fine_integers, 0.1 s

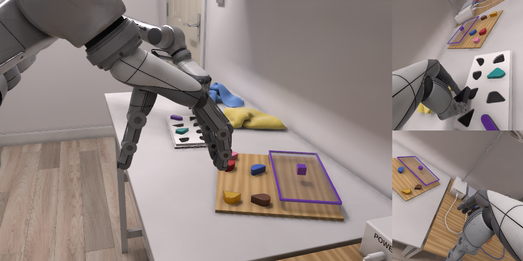R 504 -328 1023, 0 0 -100, 100 0 0, 104, tips 9 -10 133, 25 112 135, 7 113 135, -11 113 131. L 633 362 866, 4 -3 -100, -70 71 -5, 9, tips 16 -32 134, 17 -67 135, 7 -48 67, -11 -46 61. Base. Camera 469 -774 1235, 14 92 -37, 99 -14 2
50354,-32781,102262,-22136,-22235,-14,10370,877,-990,13309,2488,11227,13491,651,11270,13534,-1138,11311,13134,63346,36161,86627,-11850,28839,-648,926,1552,-3207,13413,1655,-6663,13541,718,-4845,6736,-1074,-4649,6055,0,0,0

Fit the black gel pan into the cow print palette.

50350,-32741,102286,-22135,-22233,-19,10370,878,-986,13311,2491,11221,13493,655,11266,13535,-1140,11305,13136,63104,39203,86125,-10741,29345,-506,0,1732,-5136,12813,1954,-4760,12865,709,-4834,6771,-1073,-4582,6090,-6,-2,-1
